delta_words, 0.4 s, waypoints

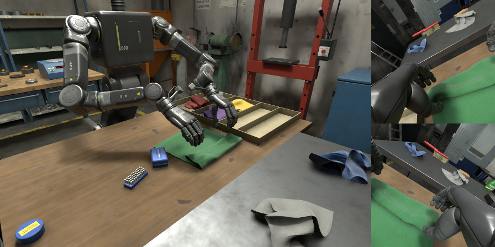R 24 392 710, 30 95 -5, 69 -26 -67, 48, tips 15 15 124, 21 78 125, 4 79 125, -13 79 122, -27 81 110. L 152 393 832, 6 95 -30, -69 26 68, 47, tips 14 -16 125, 21 -78 125, 4 -78 125, -12 -79 122, -28 -81 109. Base. Camera 1272, -1 42 91, 100 2 0

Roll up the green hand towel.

R right 13 down 2 near 12 tipaway 11 tipleft 12 open 5t500496500i500503500m500503500r500503500l500503500 L right 13 down 2 near 12 tipaway 11 tipleft 12 open 6t501503500i500496500m500496500r500497500l500497500
